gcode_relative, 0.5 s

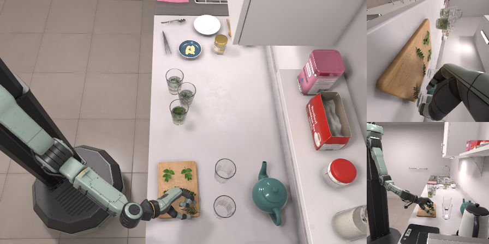R 714 271 52, 75 34 -56, -40 91 0, 24, tips 20 26 149, 20 86 150, 8 52 90, -13 48 80. Camera 847 41 1297, -30 35 -89, 72 70 3

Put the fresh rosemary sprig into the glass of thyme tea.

G91 G1 X-3.4 Y1.7 Z-19.0 A0.0 B0.0 C0.0 S12.8
M100 (thumb) -0.1 6.3 -1.0
M100 (index) 0.1 -6.6 -0.7
M100 (middle) 0.0 -0.3 -1.2
M100 (ring) 0.0 0.0 -1.1
